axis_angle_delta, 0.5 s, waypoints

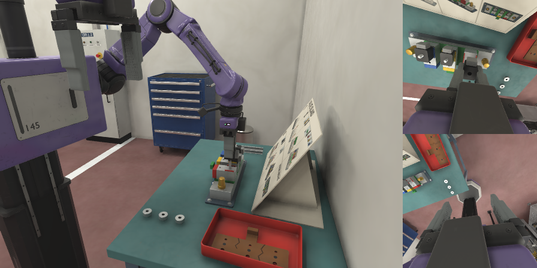R 478 -105 424, 0 0 -100, 0 -100 0, 94. L 517 299 141, 0 0 -100, 18 -98 0, 29. Base. Camera 773 -366 468, -44 82 -35, 88 47 -2

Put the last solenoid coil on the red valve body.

right position: 0.0 0.0 0.0
left position: 0.1 0.1 -0.6; gripper: 2.3
base: 0.0 0.0 0.0
